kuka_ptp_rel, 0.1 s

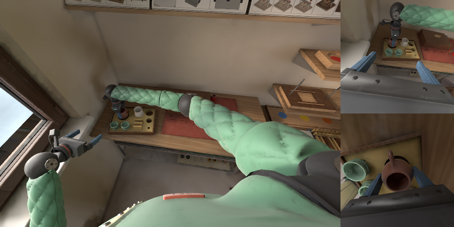R joints 57 0 -78 60 56 -82 -18, 821 194 72, 0 0 -100, 97 -24 0, 79. L joints -20 12 15 141 43 -67 -24, 532 297 286, 78 -37 -50, -43 -90 0, 110. Torso joints 916. Base. Head -13 52. Camera 134 -13 867, 59 -14 -79, -22 -97 0

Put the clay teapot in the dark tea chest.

R: PTP_REL {A1 -0.19, A2 -0.15, A3 -0.06, A4 -0.45, A5 -0.13, A6 0.32, A7 -0.18}
R: GRIP(71.6)
